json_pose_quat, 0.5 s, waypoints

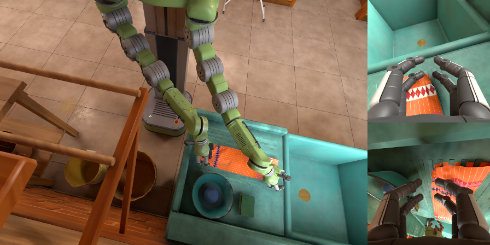R 577 370 61, 31 34 -89, -95 12 -28, 24, tips 19 -20 146, 18 20 146, -18 19 146, -18 -20 146. L 598 761 41, 11 74 -67, 96 -26 -13, 18, tips 18 17 146, 18 -16 147, -18 -17 146, -18 16 146. Camera 790 251 938, -40 -4 -91, -21 98 6
{"right": {"position": [0.577, 0.370, 0.061], "rotation": [0.234, -0.664, 0.710, 0.020], "gripper": 0.024, "thumb": [0.019, -0.020, 0.146], "index": [0.018, 0.020, 0.146], "middle": [-0.018, 0.019, 0.146], "ring": [-0.018, -0.020, 0.146]}, "left": {"position": [0.598, 0.761, 0.041], "rotation": [0.292, -0.741, -0.534, -0.283], "gripper": 0.018, "thumb": [0.018, 0.017, 0.146], "index": [0.018, -0.016, 0.147], "middle": [-0.018, -0.017, 0.146], "ring": [-0.018, 0.016, 0.146]}}

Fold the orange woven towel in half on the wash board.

{"right": {"position": [0.575, 0.370, 0.044], "index": [0.018, 0.020, 0.147], "middle": [-0.018, 0.020, 0.147], "ring": [-0.018, -0.020, 0.147]}, "left": {"position": [0.589, 0.761, 0.026], "rotation": [0.296, -0.741, -0.532, -0.283], "gripper": 0.020, "thumb": [0.018, 0.018, 0.147], "index": [0.018, -0.018, 0.147], "middle": [-0.018, -0.018, 0.147], "ring": [-0.018, 0.018, 0.147]}}
